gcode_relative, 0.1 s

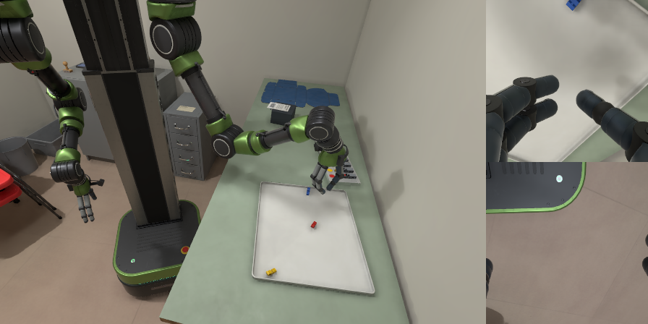R 116 -214 652, 15 3 -99, 98 9 15, 126, tips 0 -75 146, 12 74 147, -12 74 147. L 462 632 919, 16 -6 -99, -6 100 -7, 15, tips 0 17 146, 12 -15 147, -12 -15 147. Base. Camera 960 204 1476, -76 22 -62, 25 97 3

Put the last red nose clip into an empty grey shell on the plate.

T2 G91 G1 X16.7 Y-13.8 Z-8.1 A0.2 B0.6 C-6.0 S14.9
